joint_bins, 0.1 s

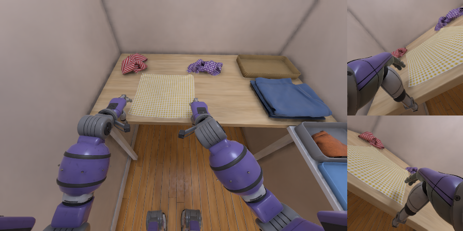R joints 27 17 -31 122 -18 -67 39, 486 -91 853, 36 0 -93, 93 0 36, 96, tips 15 -11 123, 24 105 125, 7 106 126, -10 40 66. L joints 20 13 -1 120 6 -57 8, 507 218 852, 36 0 -93, -93 0 -36, 96, tips 15 11 123, 23 -105 124, 6 -105 125, -10 -40 66. Torso joints 444. Base. Head 0 54. Camera 153 0 1318, 58 0 -81, 0 -100 0

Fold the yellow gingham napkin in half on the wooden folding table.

126 128 128 124 125 133 130 255 128 128 128 128 128 128 128 128 128 128 128 128 126 127 128 124 127 133 128 254 128 128 128 128 128 128 128 128 128 128 128 128 128 128 128 128 128 128
